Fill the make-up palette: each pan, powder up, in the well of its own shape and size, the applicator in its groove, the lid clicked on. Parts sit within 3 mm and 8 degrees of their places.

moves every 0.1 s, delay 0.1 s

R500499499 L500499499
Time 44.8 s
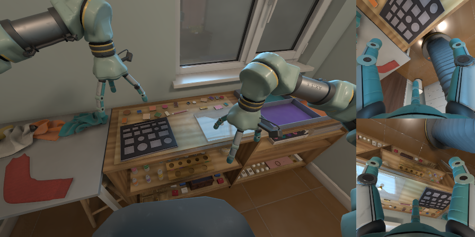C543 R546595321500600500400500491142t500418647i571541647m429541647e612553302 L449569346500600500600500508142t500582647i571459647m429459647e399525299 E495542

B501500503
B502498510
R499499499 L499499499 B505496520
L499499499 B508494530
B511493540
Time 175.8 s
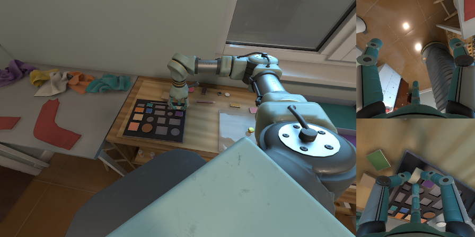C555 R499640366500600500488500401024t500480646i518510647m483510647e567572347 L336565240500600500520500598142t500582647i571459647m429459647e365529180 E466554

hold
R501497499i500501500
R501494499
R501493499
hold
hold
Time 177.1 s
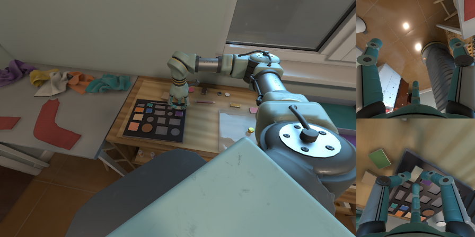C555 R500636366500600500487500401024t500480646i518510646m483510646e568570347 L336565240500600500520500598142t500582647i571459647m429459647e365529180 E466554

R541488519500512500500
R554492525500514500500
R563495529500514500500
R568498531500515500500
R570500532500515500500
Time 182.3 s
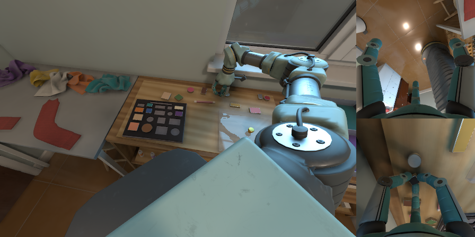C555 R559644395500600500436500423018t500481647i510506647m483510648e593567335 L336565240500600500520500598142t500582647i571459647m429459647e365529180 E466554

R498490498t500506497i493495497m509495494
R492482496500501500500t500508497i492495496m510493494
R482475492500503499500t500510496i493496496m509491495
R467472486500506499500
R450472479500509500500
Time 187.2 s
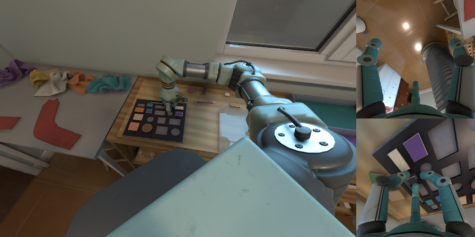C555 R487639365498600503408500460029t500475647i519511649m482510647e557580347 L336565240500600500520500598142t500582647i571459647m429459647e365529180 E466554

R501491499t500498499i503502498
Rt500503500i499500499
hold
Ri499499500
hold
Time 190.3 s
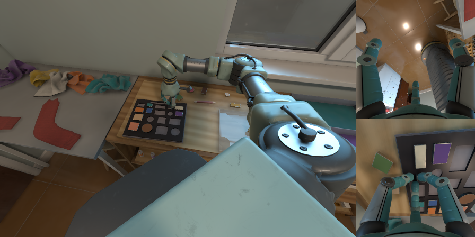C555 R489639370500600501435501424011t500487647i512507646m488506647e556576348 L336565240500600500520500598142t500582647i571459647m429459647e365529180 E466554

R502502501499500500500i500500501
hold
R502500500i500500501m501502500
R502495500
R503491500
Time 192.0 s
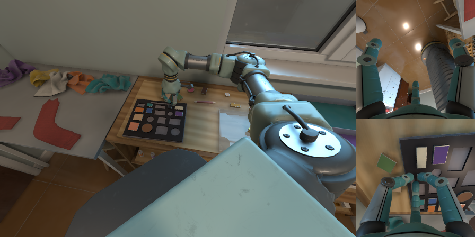C555 R491635371500600500436500423011t500487647i512507647m489507647e560572349 L336565240501600500520500598142t500582647i571459647m429459647e365529180 E466554

R558491500500489500500
R571494500500488500500
R580496500500487500500
R584498500500487500500
R585499500500487500500
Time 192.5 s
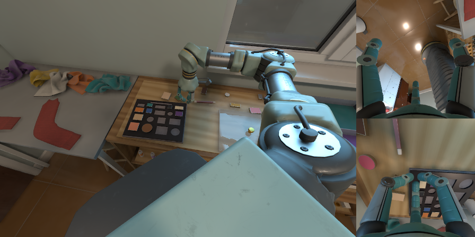C555 R516632371500600501448500414011t500487647i512507647m489507647e584567341 L336565240500600500520500598142t500582647i571459647m429459647e365529180 E466554

R584501500499488499500
R584503500500488499500
R584504499500488499500
R582505499500488500500
R577506499500488500500
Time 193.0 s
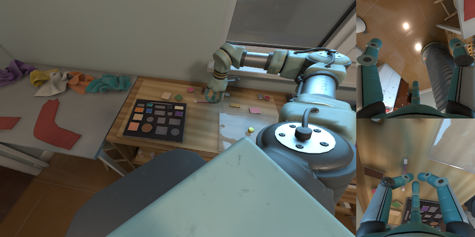C555 R549634372500600500464500407011t500487647i512507647m489507647e605559327 L336565240500600500520500598142t500582647i571459647m429459647e365529180 E466554

R568506500500488500500
R556507500500488500500
R542507499500489500500
R528507499500492500500
R516505499500495500500
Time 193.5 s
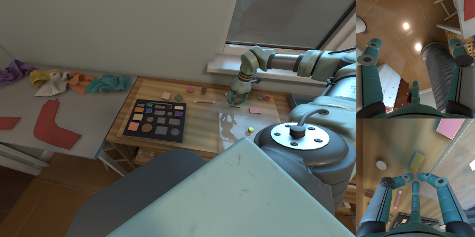C555 R573637372500600500480500402011t500487647i512507647m489507647e613553318 L336565240500600500520500598142t500582647i571459647m429459647e364529180 E466554

hold
R503501499
hold
hold
hold
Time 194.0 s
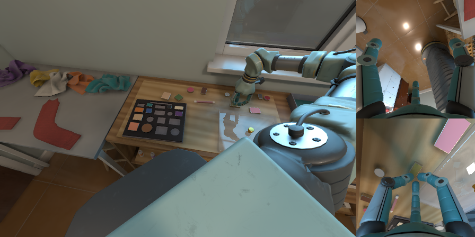C555 R576638372500600500483500402011t500487647i512507647m489507647e613553318 L336565240500600500520500598142t500582647i571459647m429459647e364529180 E466554

hold
hold
hold
R499498499
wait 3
R500500499501499500500t500496500i503502500m496502500
R500502498t500488500i511506500m489506500
R500505498t500484500i514508500m486508500
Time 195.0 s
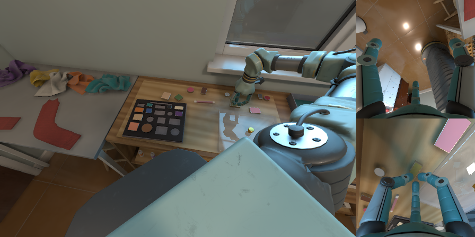C555 R576639372500600500483500401018t500482647i514508647m486509647e613553318 L336565240500600500520500598142t500582647i571459647m429459647e364529180 E466554

R500508498
R500510499
R500511499
R500510499
R500508499
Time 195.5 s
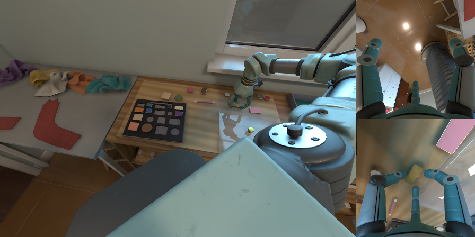C555 R576643372500600500483500401044t500470647i526515647m474515647e612554318 L336565240500600500520500598142t500582647i571459647m429459647e364529180 E466554

R500505499
hold
hold
hold
Rt500505500i491495500m509495500
Ri489494500m511494500
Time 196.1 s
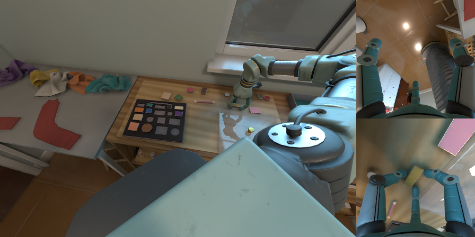C555 R576644372500600500483500401043t500470647i526515647m474515647e612555319 L336565240500600500520500598142t500582647i571459647m429459647e364529180 E466554

hold
Rt500502500i495497499
Ri496497498m503497499
Rt500504500i496496498m504496499
Rt500505499i495496497m504495498
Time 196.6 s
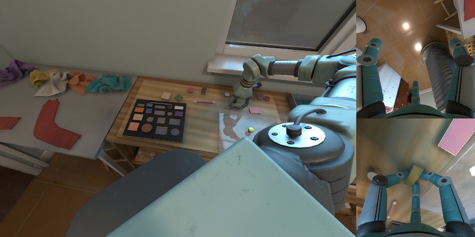C555 R576644372500600501483500401025t500474647i515509647m485509647e612555319 L336565240500600500520500598142t500582647i571459647m429459647e364529180 E466554

Rt500506498i496496498m503495498
Rt500507497m502495498
Rt500508496i500496500m500495498
Rt500509496i502496501m499496499
hold
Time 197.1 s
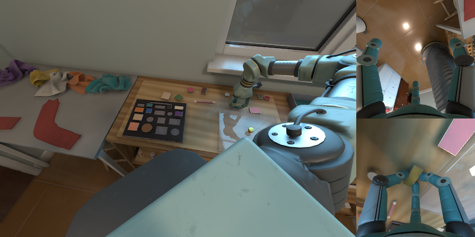C555 R576644372500600501483501401022t500475647i513509646m486508646e612555319 L336565240500600500520500598142t500582647i571459647m429459647e364529180 E466554

hold
R499493499
R496487499
R487478499
R475473498
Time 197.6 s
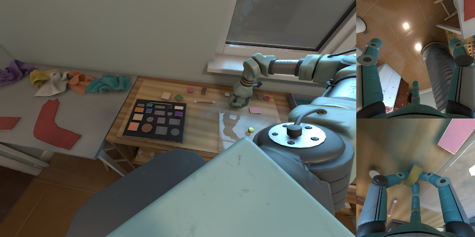C555 R575642372500600501483501401023t500475646i514509647m486509646e612554318 L336565240500600500520500598142t500582647i571459647m429459647e364529180 E466554

R457471497500499500500
R441471497
R428475496
R421480496499499499500e463516537
R417485496e454517541
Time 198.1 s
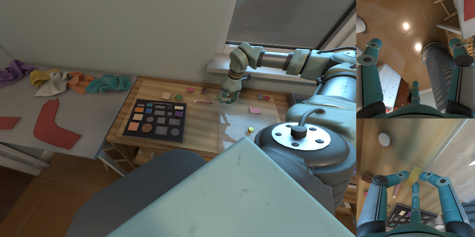C555 R552631371500600500484500401023t500475646i514509647m486509646e605558326 L336565241500600500520500598142t500582647i571459647m429459647e364529180 E466554

R416488496500498499500
R415491496500498500500
R415495495
R415498495
R415501495500499501500
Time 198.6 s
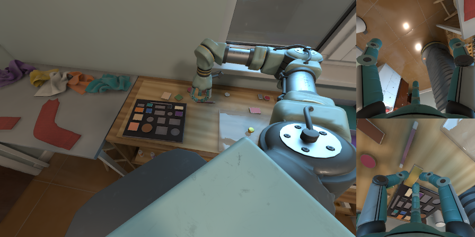C555 R518628369501600500486500401023t500475646i514509647m486509646e583565342 L336565240500600500520500598142t500582647i571459647m429459647e365529180 E466554

R415504495
R417507496
R421510496500499500500
R429514496500498500500
R442517496
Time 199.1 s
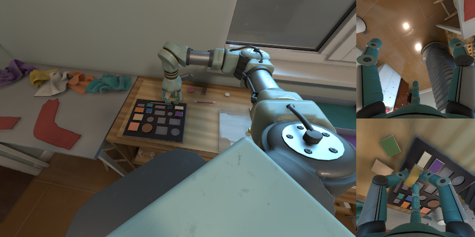C555 R485632368501600499488499401023t500475646i514509647m486509646e553570350 L336565240500600500520500598142t500582647i571459647m429459647e365529180 E466554

R456518497
R473517498
R486514499
R495509499
hold
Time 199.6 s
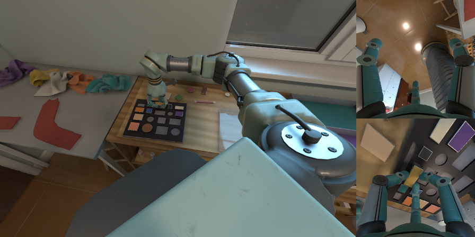C555 R473638367501600499489499401023t500475646i514509647m486509646e542574350 L336565240500600500520500598142t500582647i571459647m429459647e365529180 E466554

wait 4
R502499500
hold
R503499500
R502499500
hold
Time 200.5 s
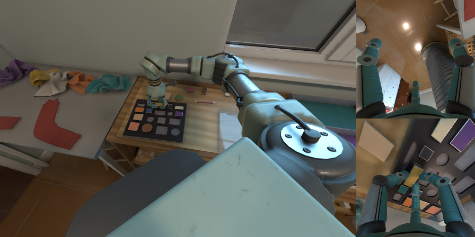C555 R473639367500600500489500401023t500475646i514509647m486509646e541575350 L336565240500600500520500598142t500582647i571459647m429459647e365529180 E466554

hold
R501500500500499499500
R501501500500499498500
R501502500500500497500
R501503500
R501503500
R501503500500500500500
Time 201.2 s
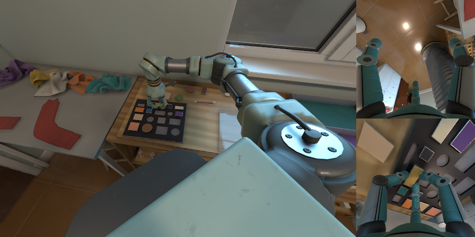C555 R473640367503600500489500401023t500475646i514509647m486509646e539575350 L336565240500600500520500598142t500582647i571459647m429459647e365529180 E466554

R501503499
R501503499
hold
hold
R501500500t500500501i502500499m499500501
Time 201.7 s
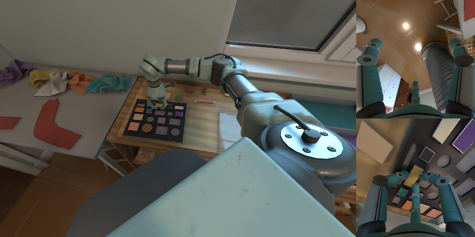C555 R473641367503600499489500401023t500475646i514509647m486509646e539575350 L336565240500600500520500598142t500582647i571459647m429459647e365529180 E466554

R501500500499500500500t500501501i503499499m498500501
R501500499i504499499m497500502
R501500499t500502500i504498499
R501501499499500500500t500503499i502497499m497498501
Rt500504498i500496500m496497500
